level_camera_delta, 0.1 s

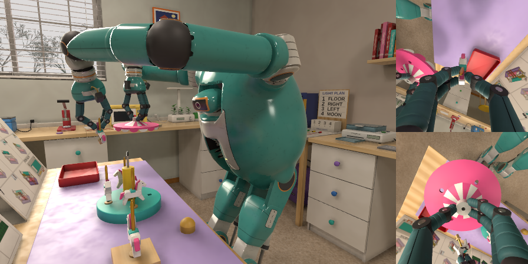R -237 80 872, 0 100 0, 91 0 -41, 18, tips 0 -17 145, 12 17 146, -12 18 147. L -314 86 714, -2 90 43, -76 26 -60, 6, tips 0 13 145, 12 -9 147, -12 -11 147. Base. Camera 298, 0 16 99, 100 0 0

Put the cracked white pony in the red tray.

R500500500500500500485t500516494i500489496m500487495 L457519527518491509494t500487494i500509496m500512495 B500500500
